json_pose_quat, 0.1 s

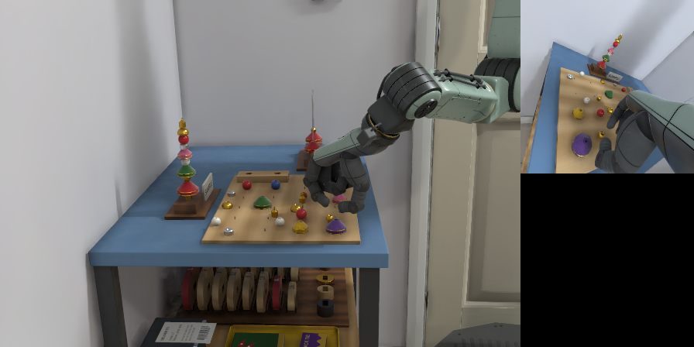R 426 343 791, 6 -3 -100, 86 -50 6, 10, tips 23 36 129, 23 77 131, 8 52 89, -13 48 80. Base. Camera 276 1308 1155, 27 -92 -29, -96 -27 -4
{"arm": {"position": [0.426, 0.343, 0.791], "rotation": [0.027, 0.866, 0.499, 0.017], "gripper": 0.010, "thumb": [0.023, 0.036, 0.129], "index": [0.023, 0.077, 0.131], "middle": [0.008, 0.052, 0.089], "ring": [-0.013, 0.048, 0.080]}, "base": [0.000, 0.000, 0.000]}

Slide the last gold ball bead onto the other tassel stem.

{"arm": {"position": [0.432, 0.342, 0.785], "thumb": [0.022, 0.036, 0.129], "ring": [-0.013, 0.048, 0.079]}}
